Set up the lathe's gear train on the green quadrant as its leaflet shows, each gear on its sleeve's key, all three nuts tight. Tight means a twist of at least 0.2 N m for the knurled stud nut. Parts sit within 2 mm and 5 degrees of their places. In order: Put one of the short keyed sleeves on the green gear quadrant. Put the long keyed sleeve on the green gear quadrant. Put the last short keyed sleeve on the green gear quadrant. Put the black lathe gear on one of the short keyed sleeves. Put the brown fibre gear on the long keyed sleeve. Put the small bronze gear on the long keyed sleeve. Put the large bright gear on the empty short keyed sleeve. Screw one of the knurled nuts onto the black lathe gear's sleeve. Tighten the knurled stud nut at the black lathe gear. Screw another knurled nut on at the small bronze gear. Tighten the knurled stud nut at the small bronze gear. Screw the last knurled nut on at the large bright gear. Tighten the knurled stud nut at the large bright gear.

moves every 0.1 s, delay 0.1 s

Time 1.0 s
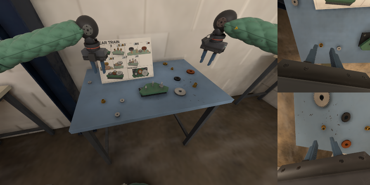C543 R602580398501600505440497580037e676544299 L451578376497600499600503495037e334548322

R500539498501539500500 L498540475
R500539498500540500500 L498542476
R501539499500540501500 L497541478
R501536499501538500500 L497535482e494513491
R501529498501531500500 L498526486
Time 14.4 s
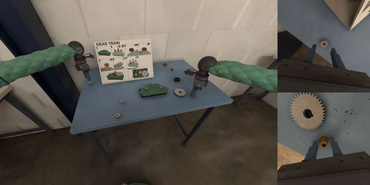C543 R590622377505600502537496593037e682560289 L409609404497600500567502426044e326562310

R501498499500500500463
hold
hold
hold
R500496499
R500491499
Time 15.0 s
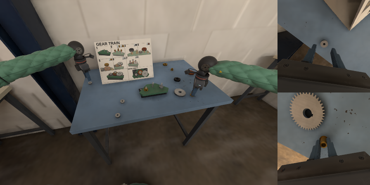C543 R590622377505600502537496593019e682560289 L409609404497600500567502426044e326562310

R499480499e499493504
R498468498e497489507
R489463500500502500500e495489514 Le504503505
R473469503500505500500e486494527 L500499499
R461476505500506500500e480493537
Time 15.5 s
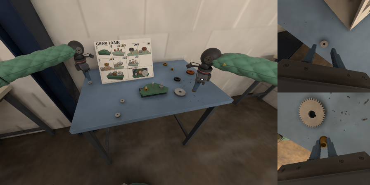C543 R588610377505600502539496592019e681555290 L408608404497600500567502426044e326562310

R453484505500507500500
R451487505500508500500
R450487506500508500500
R450488506500508500500
R451489505500508501500e467496540
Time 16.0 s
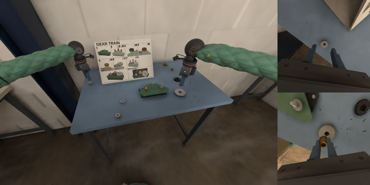C543 R564602381506600501551496586019e669553310 L409609404497600500567502426044e326562310

R451489505500508501500e466496539
R452488506501508500500e464496538
R452489506501507500500e460496538
R453490506500507500500e461497535
R459492505500507501500e465497529
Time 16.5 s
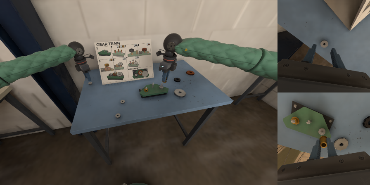C543 R537597385506600501563495578019e652550330 L409610404497600500567502426044e326562310

R469498503500506501500e474502521
R482504501
R493509499
R500510499
R501506500
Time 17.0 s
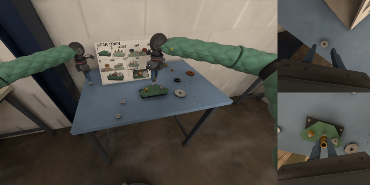C543 R522599387506600500569496572019e641551339 L409610404497600500567502426044e327562310

R501502499
hold
hold
hold
R501499499
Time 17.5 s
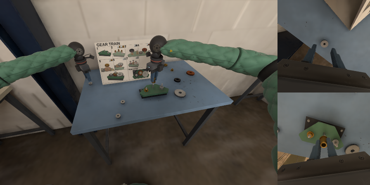C543 R522601387506600500569496572019e641552339 L409610404497600500567502426044e327562310

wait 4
R501500499501501500500
R502502499
R502504499
R501504499
R501504499
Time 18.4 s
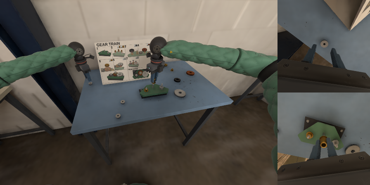C543 R523602387506600501570496572019e641552339 L409610404497600500567502426044e327562310

R501504499
R500504500
R500504500
R500504499
R501504499
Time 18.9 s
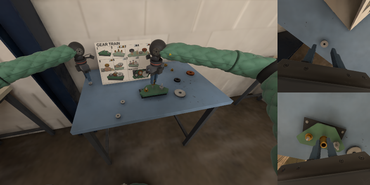C543 R522605387506600501570496572019e641554339 L409610404497600500567502426044e327562310

R501503499
R501504498
R501504498
R501505498
R501505498
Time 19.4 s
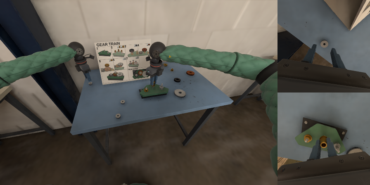C543 R522608387506600501570495571019e641556339 L409610404497600500567502426044e327562309

R501504498
R501504498
R501505498
R501505498
R501504498
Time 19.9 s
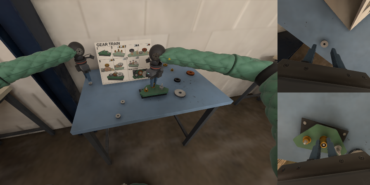C543 R522611387506600501570495571019e641557339 L409610404497600500567502426044e327562309

R501504498
R501504498
R502503499
hold
hold
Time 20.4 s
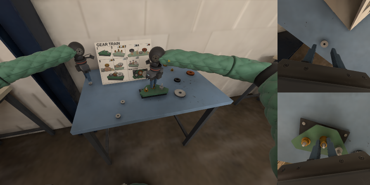C543 R522614387505600501570496571019e641559339 L409610404497600500567502426044e327562310

R502501498500500499514
R502500498500500499509
hold
R501498499
R500493499 L501498499
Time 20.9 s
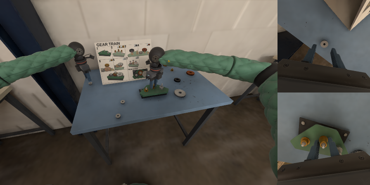C543 R523614387506600501570495571028e641558339 L409610404497600500567502426044e327562310

R501485499
R501471498
R502462500
R510465512500501501500
R520478526500503501509e502490499 Le504502506
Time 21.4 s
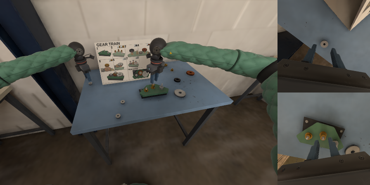C543 R523601388506600501570495571028e641554339 L409610404497600500567502426044e327562310

R529493537500504500500
R533503542500504500500
R533508542500503500500
R532509540500503500500
R532510541500503500500
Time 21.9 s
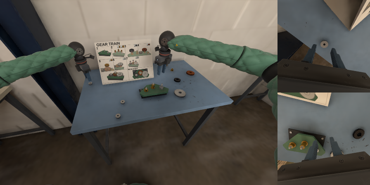C543 R539600409506600499574496567037e644552336 L409610404497600500567502426044e326562310

R533511543501503500500
R532511543501504499500
R531511543501504499500
R532511544501503500500e486503511
R534511544501503500500
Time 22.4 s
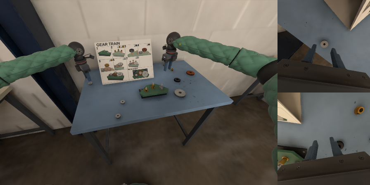C543 R556607433506600499579496562037e642554338 L409610404497600500567502426044e326562309

R534509544501504500500
R531508541501504500500
R530509538501503500500
R526508534501503499500
R518505525
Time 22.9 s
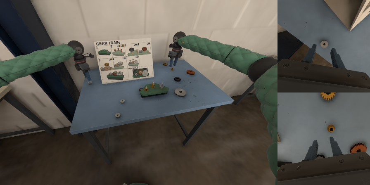C543 R573611455505600498582497557037e636554342 L409608404497600500567502426044e326561309

R511503514501501500500
R505501506
R502499501
hold
hold
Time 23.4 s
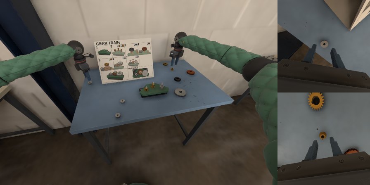C543 R577613462506600499583496555037e632555345 L409608404497600500567502426044e326561309

hold
hold
R500503499
R500509499
R499516499
R498521499
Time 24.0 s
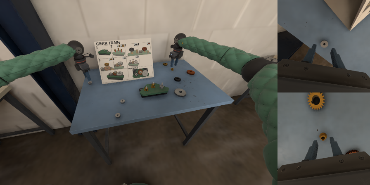C543 R576616462506600499583496555037e631556345 L409608404497600500567502426044e326561309

R499519499
R500511500
hold
hold
hold
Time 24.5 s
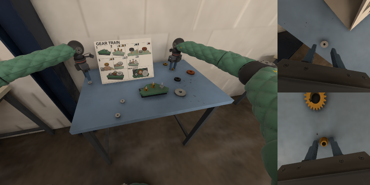C543 R575623462506600499583496555037e630560345 L409608404497600500567502426044e326561309

R501499499
R501500499500500500463
hold
hold
hold
R501497499
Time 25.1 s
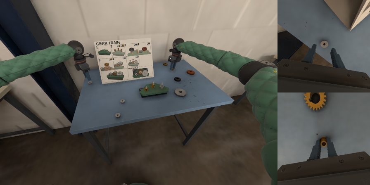C543 R576623462506600499583496555019e630560345 L409608404497600500567502426044e326561309

R500492499
R499485498
R497474493501497500500
R495468486501492500500
R488473472500484500500
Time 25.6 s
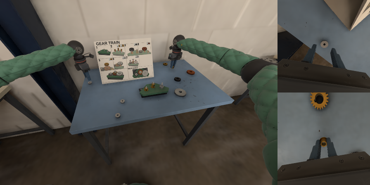C543 R574616460506600500581495558018e632557345 L409608404497600500567502426044e326561309

R480483459499477500500
R477488452499473500500
R478488452499473500500
R479488453499473501500
R478488453499473501500
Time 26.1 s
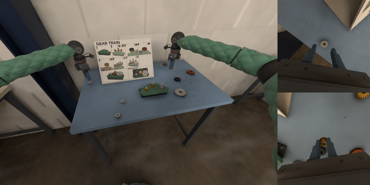C543 R563607438506600503549494587018e642554338 L409608404497600500567502426044e326561309

R477488453499472500500
R477487455499473500500e505496496
R476487454499473500500e503495497
R477487454499473500500e502496498
R478489454499473500500
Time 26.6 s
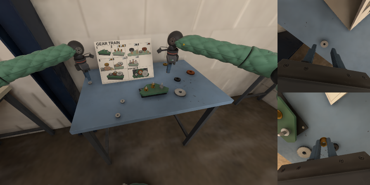C543 R551601412505600505499495600018e649550332 L409608404497600500567502426044e326561310

R478487454499473501500
R478490454499473501500
R478491456499474500500
R482496465499479500500
R486501473499484500500
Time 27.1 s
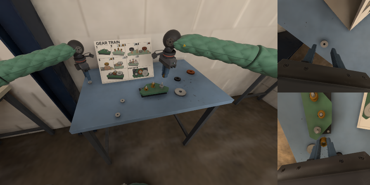C543 R540595389502600507452495588018e651549330 L409607404497600500567502426044e326561310

R493507484499491500500
R498510493
R501508498
R501504500
hold
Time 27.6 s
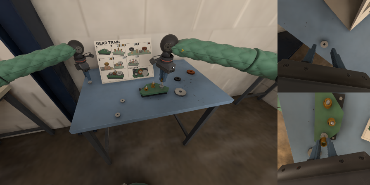C543 R537599383501600506443496582018e651551331 L409608404497600500567502426044e327561310

hold
hold
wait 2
R503501499
R503503500
R503503499
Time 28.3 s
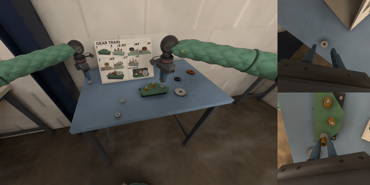C543 R537600384501600506443496582018e651551331 L409608404497600500567502426044e327561310

R502503499
R501504499e498502503
R500504499
R500503498
R501504499
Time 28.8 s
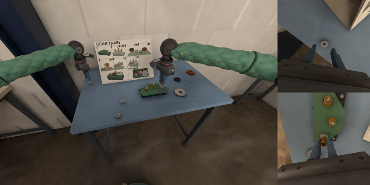C543 R537604384501600506443496582018e651553330 L409609404497600500567502426044e326562310

R502503500
R502503499
R501504499
R500504499
R501505499500499500500
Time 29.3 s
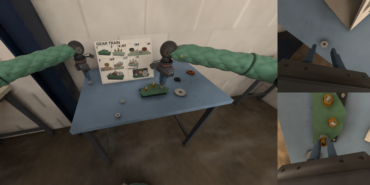C543 R537606384501600506443496582018e652554330 L409608404497600500567502426044e327562310

R502505499
R502504499
R502504499
R501505499
R501504499
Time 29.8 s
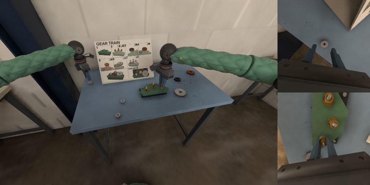C543 R538609384501600506442496581018e652556330 L409608404497600500567502426044e327562310

R501502499
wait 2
R501501499500500500514
R501501498500500500509
hold
R501498499
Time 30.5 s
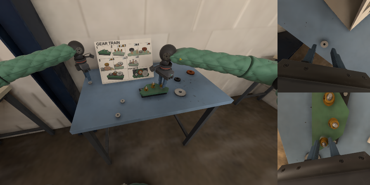C543 R537610384501600506442496581028e652556330 L409609404497600500567502426044e327562310

R501494499
R501488499
R504479501500502500500
R509474506500505500540
R519484516500515500540
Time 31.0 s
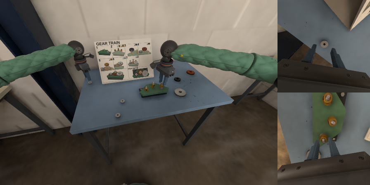C543 R538604384501600506444496583027e652554330 L409608404497600500567502426044e327562310

R530498526501524501540e507500494
R536509530500527501540e508503493
R538511532500529500500
R537510532500529500500
R535509531501527500500
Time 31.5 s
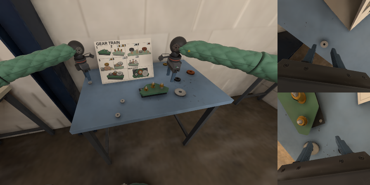C543 R554606400503600504486496599069e656553325 L409608404497600500567502426044e326562310

R537510532501528499500
R536511531501528500500
R532510528501525500500
R528508523500521500500
R519505516500515500500
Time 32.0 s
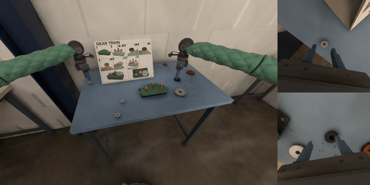C543 R572612417505600502535496594069e659556323 L409608404497600500567502426044e326562310

R512503509501509500500
R505500503501504499500
hold
hold
hold
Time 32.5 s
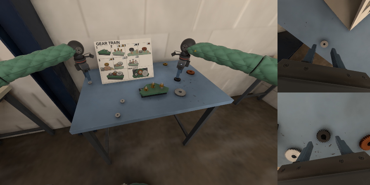C543 R576613421506600502547496588069e659557323 L409608404497600500567502426044e326561310

R500504499
R500509499
R500516499
R500521498e495508505
R501519498500500501500
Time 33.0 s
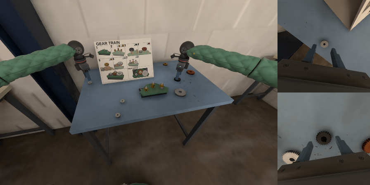C543 R576618421506600502546496588069e658559323 L409608404497600500567502426044e326561310

R501511499
R501504499
R501501499
hold
hold
R500499499500500500460
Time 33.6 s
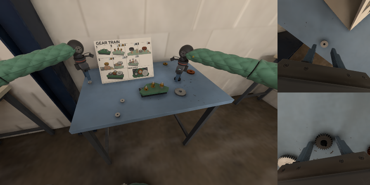C543 R576623421505600502547496588069e659559323 L409607404497600500567502426044e326561310

R500499499500500500460
R501498499500500500460
R501498499500500500460
R501498499500500500490
R501498499500500500490
R501497499500500500490
R501492499
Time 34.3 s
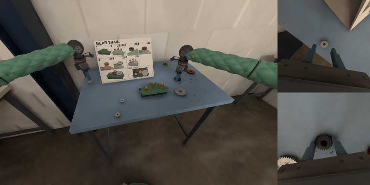C543 R576623421505600502546496588051e658559323 L409607404497600500567502426044e326561310

R500485498
R496475496501502500500
R490469492500505500500
R478473484500511500500
R467481477500517500500
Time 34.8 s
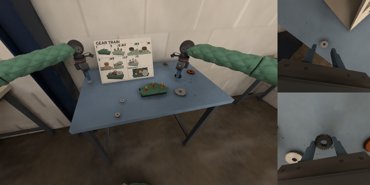C543 R574614420505600502550496587051e658556323 L409607404497600500567502426044e326561309

R464486475500519500500
R463484476500519500500e487494514
R463484477499519501500
R462484476499519501500
R462485474500519500500
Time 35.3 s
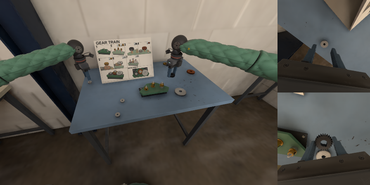C543 R555605408506600500576496565051e655552327 L409607404497600500567502426044e326561310

R463486475500519500500
R463486475500519501500
R465486476500519501500
R465485476500519500500
R464485475500519500500e476490518
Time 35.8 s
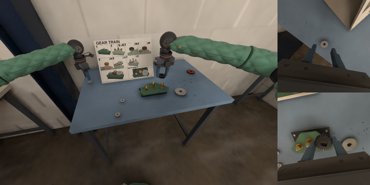C543 R535598396505600498594496533051e647549334 L409607404497600500567502426044e326561310

R463484475499519500500
R465486477499519500500
R470493480500518501500
R476503482500515501500
R484515487500509500500
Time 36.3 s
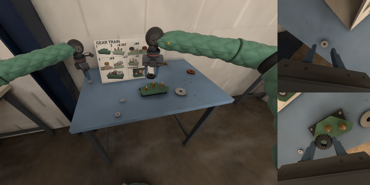C543 R516591384504600496600496499051e636544342 L409607404497600500567502426044e327561310

R492523493
R497523497
R501515498
R501507498
hold
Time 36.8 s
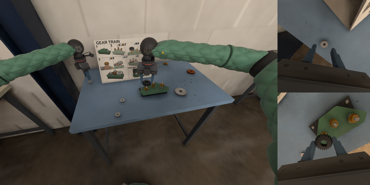C543 R511602381504600496599496491051e633549344 L409607404497600500567502426044e327561310

hold
R501498499
R501499499
R501504500
R501508500
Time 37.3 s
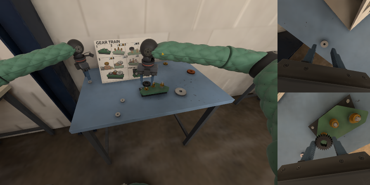C543 R511603381504600496599496491051e633550344 L409607404497600500567502426044e327561310

R501509499
R501506499
R501503499
hold
hold
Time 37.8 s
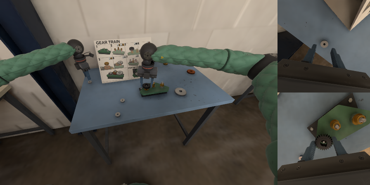C543 R511607381504600496599496491051e633552344 L409607404497600500567502426044e327561310

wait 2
R501499499
R501500499
R502501499
R502501499
R501501499
R500502499
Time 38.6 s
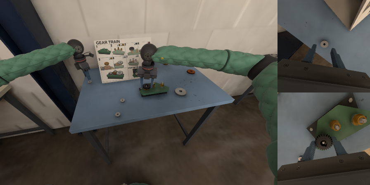C543 R511608381504600496599496491051e633553344 L409607404497600500567502426044e327561310

R501502499
R501502499
R501503499
R500504499
R500504499
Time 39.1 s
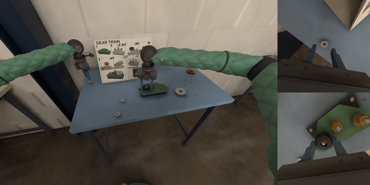C543 R511610381504600496599496491051e633554344 L409607404497600500567502426044e327561310

R501502498
R501500498
R501500499
hold
hold
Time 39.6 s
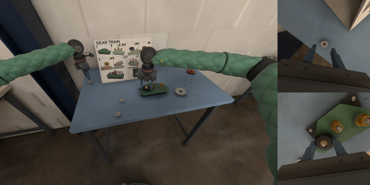C543 R511611381504600496599496491051e633554344 L409607404497600500567502426044e327561310

R501500499500500500515
R501500499500500500509
hold
hold
R501498499
R501497499
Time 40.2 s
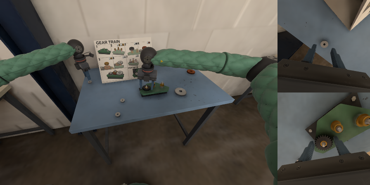C543 R511612381504600496599496491060e633555344 L409607404497600500567502426044e327561310

R501492499
R501485499
R501473499e497487502 Le504503505
R502463500e499483501
R511462507500494501500e504484497
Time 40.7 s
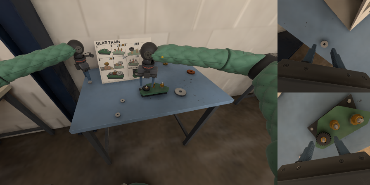C543 R511605381504600496599496491060e633552344 L409608404497600500567502426044e327562310

R523468514500487500525
R535483522500482500500
R542498527500479500500
R546508528500477500500
R547509529500476500500
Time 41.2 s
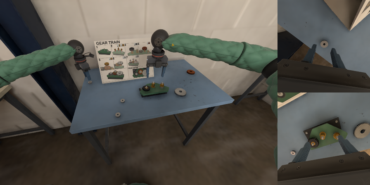C543 R527595392505600497598496520085e641547339 L409607404497600500567502426044e327562310

R546509529500477500500
R545508528501477500500
R545507528501476500500e513506489
R546507528501477500500e511504490
R546508527501477500500
